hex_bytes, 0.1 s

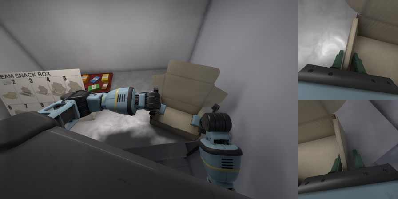R 275 519 251, 16 91 39, 93 0 -38, 30. L 45 518 346, 16 90 40, 93 0 -37, 30. Base. Head 18 50. Camera 548, 0 76 64, 100 0 0

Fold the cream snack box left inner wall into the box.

831802737806859802B9185F7F67077F5841801B9E800800800800800
